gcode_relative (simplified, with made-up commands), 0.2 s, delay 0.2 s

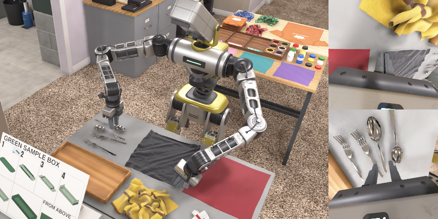R 415 -258 891, 0 0 -100, -100 -4 0, 30. L 536 169 841, -1 -42 -91, -1 -91 42, 2. Base. Camera 1433 566 1952, -71 -38 -59, -50 86 5

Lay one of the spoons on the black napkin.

T1 G91 G1 X0.2 Y-1.7 Z-0.2 A-0.2 B0.1 C0.2 S30.5
T2 G91 G1 X0.0 Y0.0 Z0.0 A0.0 B0.0 C0.0 S0.0
